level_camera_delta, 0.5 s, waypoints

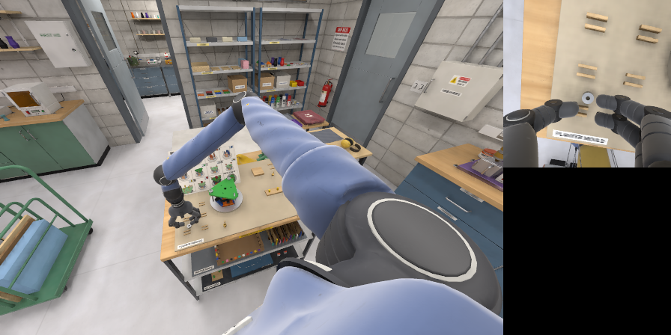R -350 831 496, 0 100 0, 90 0 43, 25, tips 0 -24 159, 15 23 160, -15 23 160. Base. Camera 1740, 0 65 76, 100 0 0

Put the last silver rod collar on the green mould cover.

R500513502500500500508t500496500i500504500m500504500 B500500500
